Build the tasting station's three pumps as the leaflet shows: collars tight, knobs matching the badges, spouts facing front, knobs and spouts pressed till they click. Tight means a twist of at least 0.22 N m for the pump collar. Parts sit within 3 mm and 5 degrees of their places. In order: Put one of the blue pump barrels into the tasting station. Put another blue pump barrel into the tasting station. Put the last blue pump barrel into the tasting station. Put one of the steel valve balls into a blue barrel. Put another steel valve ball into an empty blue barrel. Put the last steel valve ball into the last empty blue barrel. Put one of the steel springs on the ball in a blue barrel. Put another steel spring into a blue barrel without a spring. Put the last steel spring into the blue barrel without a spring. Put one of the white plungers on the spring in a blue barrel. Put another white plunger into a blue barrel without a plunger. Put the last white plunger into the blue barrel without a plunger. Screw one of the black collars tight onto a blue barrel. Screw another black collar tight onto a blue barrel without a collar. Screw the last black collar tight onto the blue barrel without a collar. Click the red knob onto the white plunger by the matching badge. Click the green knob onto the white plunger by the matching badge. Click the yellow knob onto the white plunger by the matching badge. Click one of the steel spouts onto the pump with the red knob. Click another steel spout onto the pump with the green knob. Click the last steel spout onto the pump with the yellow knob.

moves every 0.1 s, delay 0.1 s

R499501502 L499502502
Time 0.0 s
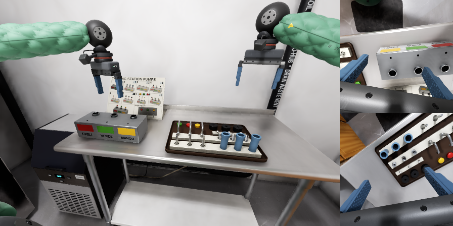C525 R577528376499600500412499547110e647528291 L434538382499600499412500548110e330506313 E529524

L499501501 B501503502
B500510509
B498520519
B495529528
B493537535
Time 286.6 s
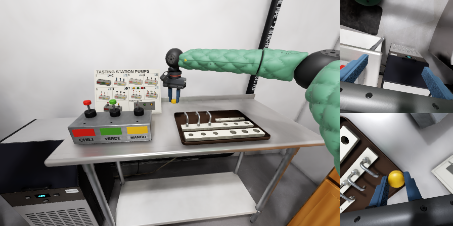C528 R498567413499600500409499542030e609514352 L358537318500600499401500489110e313504201 E494527

R457475479e462486509
R457476480e461487508
R460477481
R465480482
R468483483
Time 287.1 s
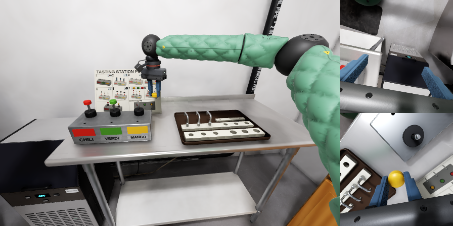C528 R473553402499600500409499542030e589503355 L358537318500600499401500489110e314503201 E494527

R474486487
R479488489
R482490490
R488492492
R492494495e485497501
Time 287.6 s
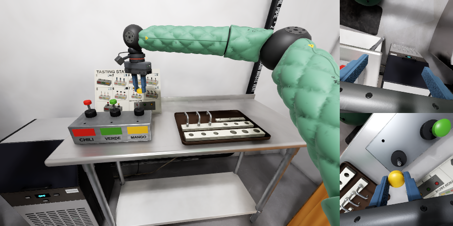C528 R460547396499600499409499542030e580501356 L358536318500600499401500489110e314503201 E494527

R497495497
R500497498
hold
hold
hold
R501509499
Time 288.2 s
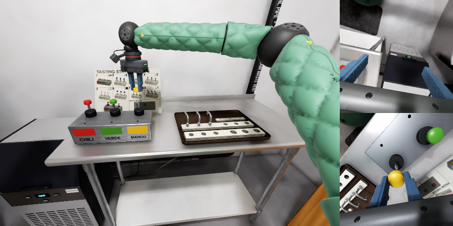C528 R458546395499600499409499542030e578499355 L358536318500600499401500489110e314503201 E494527

R501519499
R501523499
R501521499
R501517499
R502511499
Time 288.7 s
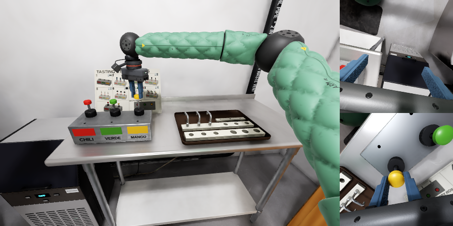C528 R457555395499600499409499541030e578503357 L358536318500600499401500489110e314503201 E494527

R502507498
R501505498
R501503499
R501503499
hold
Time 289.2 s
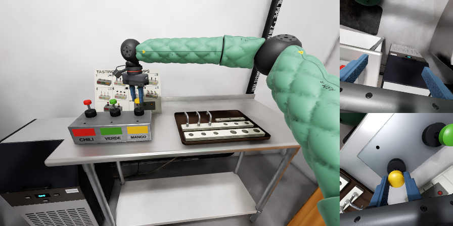C528 R457559395499600500409499542030e579505358 L358536318500600499401500489110e314503201 E494527

hold
R501500500
R501496499
R501492499e493496500
R501490499e493495500
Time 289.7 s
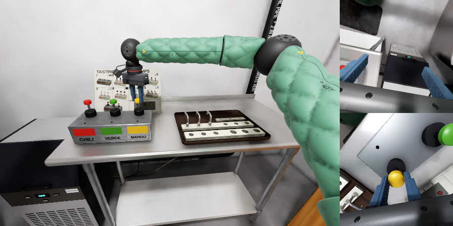C528 R457559395499600499409499541030e579505358 L358536318500600499401500489110e314503201 E494527

R501492498e492500502
hold
hold
hold
R502502499
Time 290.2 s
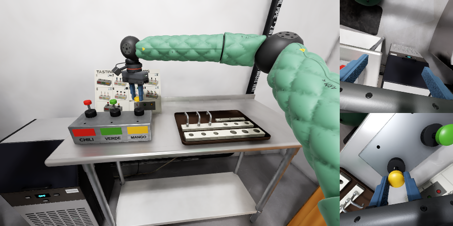C528 R457557395499600499409499542030e578504357 L358536318500600499401500489110e314503201 E494527

R502505499
R501506499
R501504499
hold
R501501499
hold
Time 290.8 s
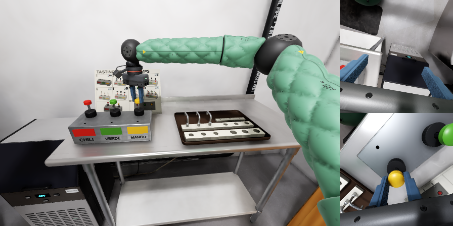C528 R457560395499600500409499542030e579505358 L358537318500600499401500489110e314503201 E494527

hold
R501501499500500500515
R501501499500500500510
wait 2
R502492498
R502480498
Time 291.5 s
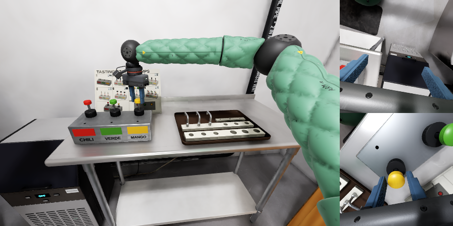C528 R457560395499600499409499542040e579505358 L358537318500600499401500489110e314503201 E494527

R504475499
R509480499500499500500
R515489500500498500500
R521494502500497500500
R528497502499496500500e517504498
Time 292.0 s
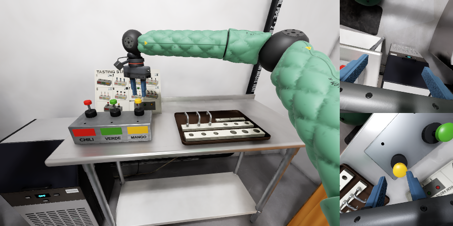C528 R462551395499600500408499540040e584503356 L358537318500600499401500489110e314503201 E494527

R535501502499495500500e523506497
R541505502500494500500e529510496
R547508502500493500500e534514495
R550510503499493500500e536516494
R552512505499492500500e536517493
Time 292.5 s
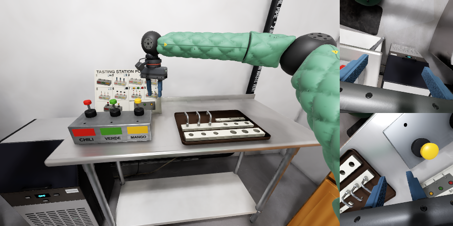C528 R481553397499600499405499530040e599505353 L358536318500600499401500489110e314503201 E494527

R552514505499492500500e536517491
R552514504499492500500
R551515503500491500500
R551516503500491500500
R551517503499492499500e532517486
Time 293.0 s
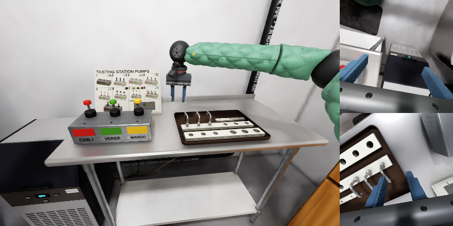C528 R508562400499600498401499515040e622515346 L358536318500600499401500489110e313504201 E494527

R549516503499492499500e529514485
R547515502499492500500e528516485
R542514502499493500500e524517487
R538513502500494500500e520514488
R534511502500494500500e517512489
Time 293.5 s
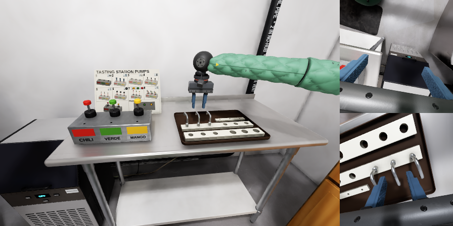C528 R534571402499600496400499500040e640524336 L358536318500600499401500489110e313504201 E494527

R527508501500495500500e512510492
R521507501500496500500e508508495
R516505501500497500500
R511503500500498500500
R507502499
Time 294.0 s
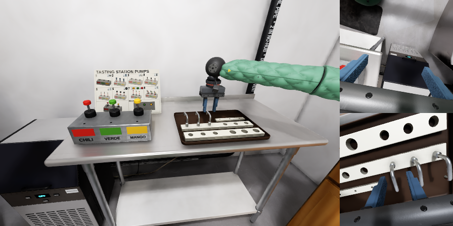C528 R548577403499600496400499490040e649529329 L357536318500600499401500489110e313504201 E494527

R504500499500499500500
hold
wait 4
R500499500
hold
hold
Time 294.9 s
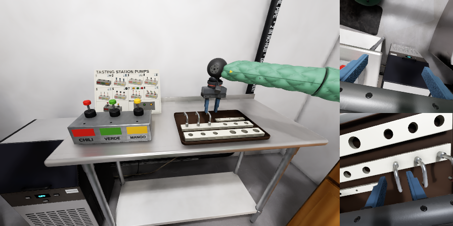C528 R549577403500600495401499489040e649529329 L358536318500600499401500489110e313504201 E494527

hold
R502505498
R503511498
R503514499
R502514499
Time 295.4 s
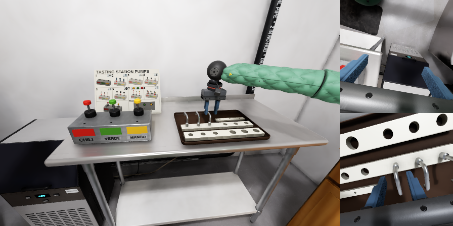C528 R550581403500600495401499489040e649530329 L358536318500600499401500489110e313504201 E494527

R501513499
R501511498
R501507498
R501503499
hold
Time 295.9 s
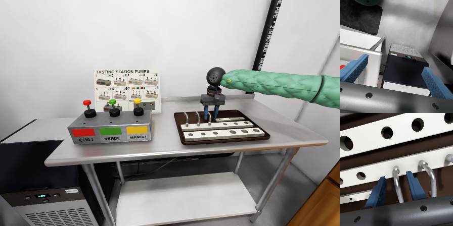C528 R550587403500600495401499489040e650533329 L358536318500600499401500489110e313504201 E494527

hold
R501499499500500500460
hold
hold
R501499499
hold
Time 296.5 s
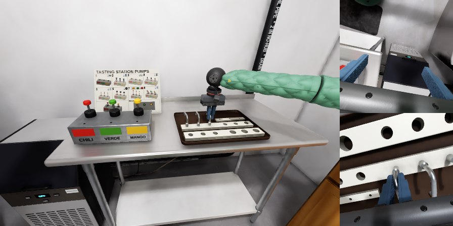C528 R550587403500600495401499489009e650534330 L358536318500600499401500489110e313504201 E494527

hold
R501497499
R501486499e495493503
R500473499500501500500e495488502
R498467499500508500500e493486503
R496469499500515499500
R492472498500518499500
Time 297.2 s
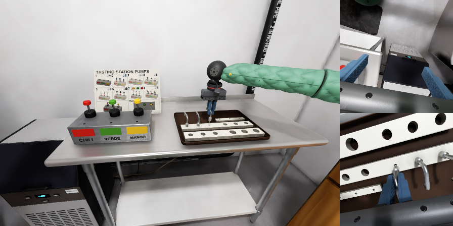C528 R549578403500600495400499494008e649529329 L358537318500600499401500489110e313504201 E494527

R488476497501518500500
R483478496501518500500
R480479494500518499500
R476480493500519499500e480484512
R472482493500519500500e479483512
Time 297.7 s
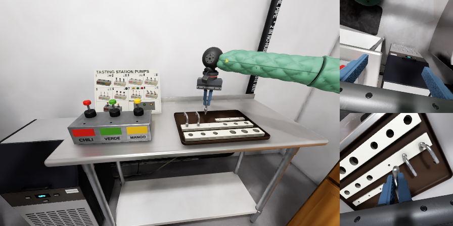C528 R541565401500600496404501529008e643522332 L358536318500600499401500489110e313504201 E494527

R469483492500518500500e477484513
R466484491501518500500e474485514
R464487491501519500500e472486515
R464488491500519500500e471486515
R464490492500518500500e471486514
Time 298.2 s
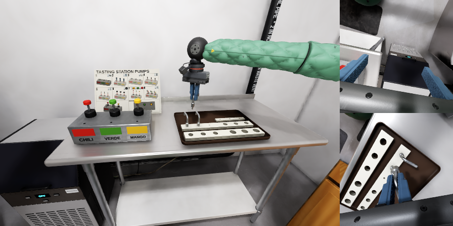C528 R520556397500600497423502564008e629510339 L358536318500600499401500489110e313504201 E494527

R464492491501519500500e469487514
R463492490501519500500e469487513
R464492490500518500500e468486512
R462493490500519500500
R463495491500519500500
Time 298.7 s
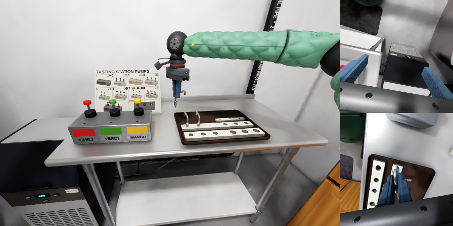C528 R500553393499600497448502585008e616503343 L358536318500600499401500489110e313503201 E494527

R462495491501519500500
R463495491501518500500e464487509
R463496490501518500500e463487508
R462496490500519500500e461488508
R461497490500519500500e460489507
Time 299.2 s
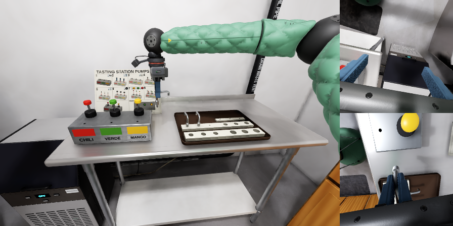C528 R479551388500600499482501598008e599495347 L358537318500600499401500489110e313503201 E494527

R462498490501519500500e460490506
R462499491501519500500e460491505
R463499490500519501500e459492504
R463499490500518501500
R463499491501518500500
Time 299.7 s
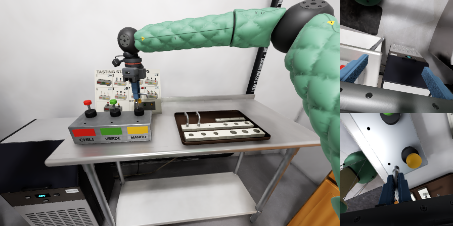C528 R456551384500600499519501598008e579487349 L358537318500600499401500489110e314503201 E494527

R462499490501519500500
R463500490501519500500
R462501490501519500500e455494498
R462501490500519500500e454495497
R463501491500519500500e456497497
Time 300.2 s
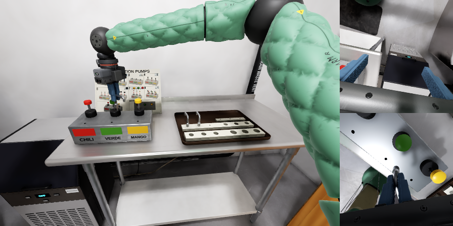C528 R435552379500600500553500585008e558482348 L359536318500600499401500489110e314503201 E494527

R466502492501518501500e458500497
R468503492501518501500e459500495
R471503492500519500500e461501495
R475501493501519500500
R477501494501518500500
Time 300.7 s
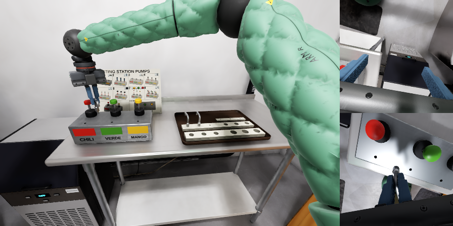C528 R415554376500600500580500560008e538479344 L359536318500600499401500489110e315503201 E494527

R480501495500518500500
R482502495500518501500
R486501496501518501500
R489500496501518500500
R492501496500517500500
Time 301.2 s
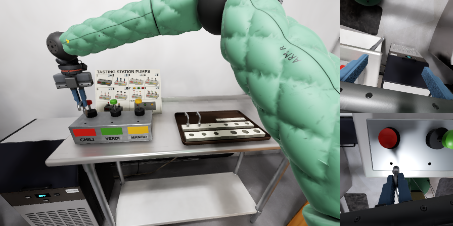C528 R404556374500600501596499529008e527477340 L359537318500600499401500489110e315503201 E494527

R494504497500514500500
R498508498
R501509498500502500500
R502506499
hold
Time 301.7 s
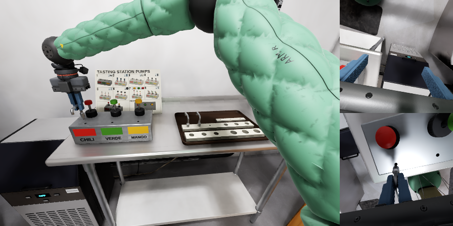C528 R401559373501600501600499509008e522477338 L359537318500600499401500489110e315502201 E494527

hold
hold
hold
R501502499501500501500
R501506499
R502507499500500501500
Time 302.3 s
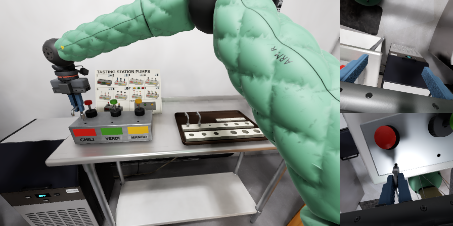C528 R401561373500600501600500509008e522477338 L359537318500600499401500489110e315503201 E494527

R502506499
R502505499
R501504499
hold
hold
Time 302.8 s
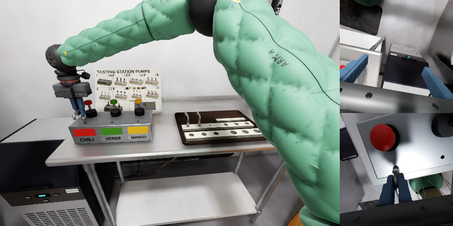C528 R401565373500600501600500509008e522478339 L359537318500600499401500489110e315503201 E494527

hold
hold
hold
R502498499
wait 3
R501502498
R501505498e490507501
R501506499
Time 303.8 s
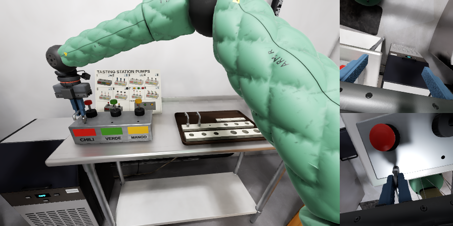C528 R401565373500600501600500509008e522479340 L359537318500600499401500489110e315503201 E494527

R501505499
R502503499
hold
hold
R501503499500500500525
hold
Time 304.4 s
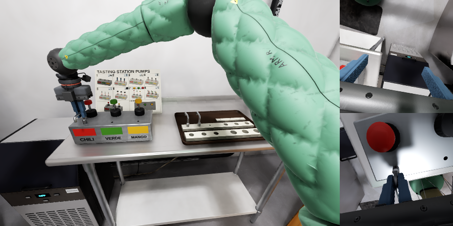C528 R401567373500600501600500509008e522479340 L359536318500600499401500489110e315502201 E494527

hold
hold
R502490498
R502478498
R503472498500497500500
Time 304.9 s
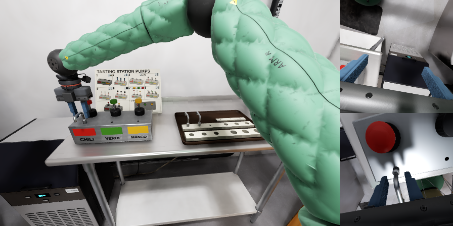C528 R401567373500600501600500509033e522479339 L359536318500600499401500489110e315502201 E494527

R504475499500493500500
R507482500500488500500
R510490500500484500500
R514494500500482500500
R518496500500481500500
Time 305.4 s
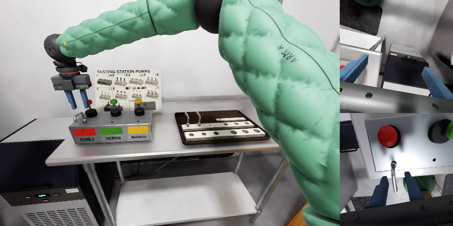C528 R404557373500600501597500526033e526477340 L359536318500600499401500489110e315502201 E494527

R521497500500481500500
R525498501500481500500e516507510
R528499501500482500500
R531499501500482500500
R534501502500481500500
